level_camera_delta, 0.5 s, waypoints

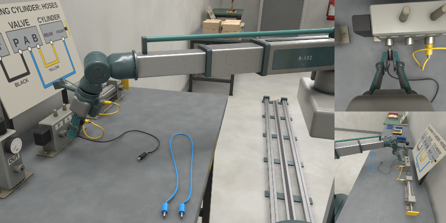R -280 423 828, -41 91 11, 27 0 96, 13. Camera 490, 0 39 92, 100 0 0

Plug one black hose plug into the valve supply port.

R480500505501500503487
